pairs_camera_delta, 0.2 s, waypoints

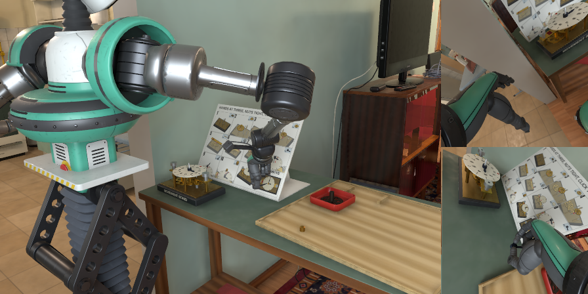R 108 127 1243, 5 95 30, -8 -30 95, 3, tips 17 33 107, 18 58 108, 7 45 63, -10 43 56, -22 42 51. L -432 49 1454, 4 95 29, -68 24 -69, 96, tips 15 12 123, 21 -106 124, 4 -106 125, -13 -107 122, -28 -104 102. Base. Camera 1390, -5 -96 -29

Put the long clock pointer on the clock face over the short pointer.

R: position x=-39 y=-17 z=+28 rotation rx=-0.1 ry=+1.9 rz=+0.6 grip=-3 thumb thumb_x=+0 thumb_y=+5 thumb_z=-3 index index_x=+1 index_y=-7 index_z=-4 middle middle_x=+0 middle_y=+0 middle_z=+0 ring ring_x=+0 ring_y=+0 ring_z=+0 little little_x=+1 little_y=+0 little_z=+0 | L: position x=+0 y=+0 z=+0 rotation rx=-0.2 ry=+0.1 rz=-0.2 | base forward=+0 left=+0 turn_left=+0.0
